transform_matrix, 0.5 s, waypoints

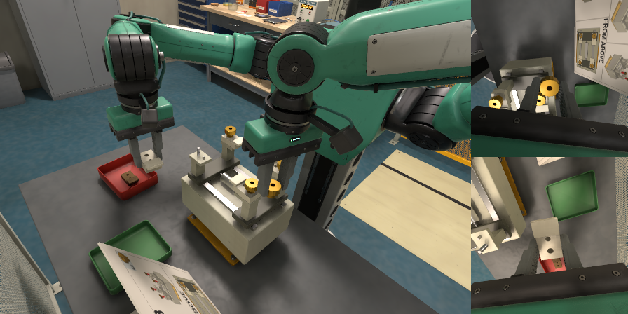R 568 -147 274, 0 0 -100, 99 -15 0, 33. L 482 112 329, 0 0 -100, 95 -31 0, 29. Base. Camera 772 279 631, -59 -52 -61, -70 71 7
right matrix: 0.147 0.989 0.002 0.568 0.989 -0.147 -0.002 -0.147 -0.002 0.003 -1.000 0.274; gripper: 0.033
left matrix: 0.313 0.950 -0.003 0.482 0.950 -0.313 0.001 0.112 0.000 -0.003 -1.000 0.329; gripper: 0.029
base: 0.000 0.000 0.000

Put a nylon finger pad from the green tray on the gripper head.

right matrix: 0.040 0.999 -0.005 0.466 0.999 -0.040 -0.002 -0.127 -0.002 -0.005 -1.000 0.284; gripper: 0.023
left matrix: 0.313 0.950 -0.003 0.482 0.950 -0.313 0.002 0.112 0.001 -0.003 -1.000 0.329; gripper: 0.000
